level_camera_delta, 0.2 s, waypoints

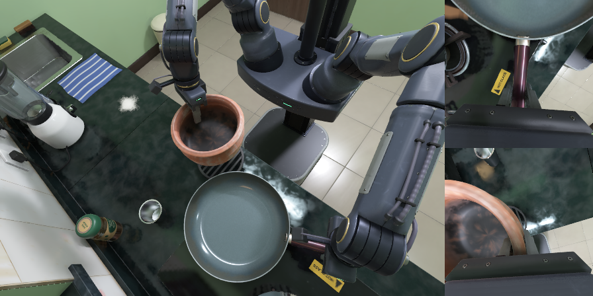R -167 558 404, -9 98 -18, -56 10 82, 21. L 162 608 23, 0 100 0, 32 1 95, 25. Camera 776, -13 88 45, 99 14 0

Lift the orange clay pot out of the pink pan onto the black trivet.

R497544511498500499479 L499499499500499499475
